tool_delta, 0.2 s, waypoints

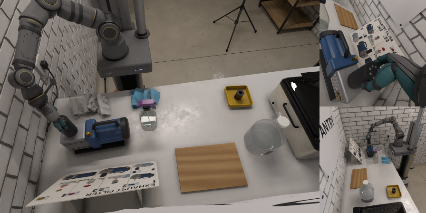R -409 694 337, 0 100 0, 60 0 -80, 51, tips 12 7 105, 18 71 105, 3 70 105. Base. Camera 923, -1 86 51, 100 2 0

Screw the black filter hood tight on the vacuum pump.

R500500500500500557485t503522497i499484498m500490498 B500500500
